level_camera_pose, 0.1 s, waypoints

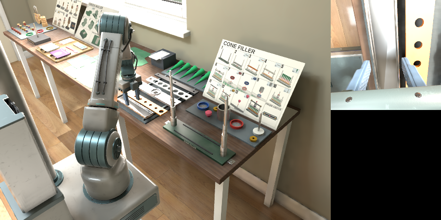R -215 769 1183, 0 100 0, 74 1 68, 54. Base. Camera 832, -4 58 81, 100 7 0
R446692546500600500574501568054 B500500500

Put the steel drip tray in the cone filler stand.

R446695546500600500574500568054
